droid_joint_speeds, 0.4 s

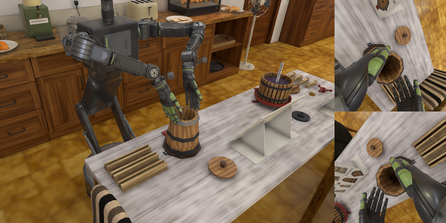R joints 109 21 -122 97 -90 32 -20, 532 52 1026, 13 89 -43, 39 -44 -81, 29, tips 56 104 74, 27 143 96, 3 152 103, -16 144 99, -40 123 85. L joints 93 50 -103 111 73 -44 160, 527 84 1025, 30 -88 -37, -34 -46 82, 29, tips 55 -104 75, 27 -144 97, 5 -152 103, -17 -144 99, -40 -123 85. Torso joints 466. Base. Camera 1242 -771 1679, -58 60 -55, 70 72 4

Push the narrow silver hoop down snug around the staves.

[-0.02, -0.02, -0.04, -0.01, -0.04, -0.05, 0.03, 0.85, 0.000, 0.000, 0.000, 0.000, 0.000, 0.000, 0.003, 0.002, -0.001, -0.003, 0.003, -0.004, 0.000, 0.000, 0.000, -0.04, 0.00, -0.02, 0.00, -0.06, 0.03, 0.03, 0.73, 0.000, 0.000, 0.000, 0.000, 0.000, 0.000, -0.001, -0.002, -0.002, 0.000, -0.002, -0.003, 0.000, 0.000, 0.000, 0.002, 0.000, 0.000, 0.000]
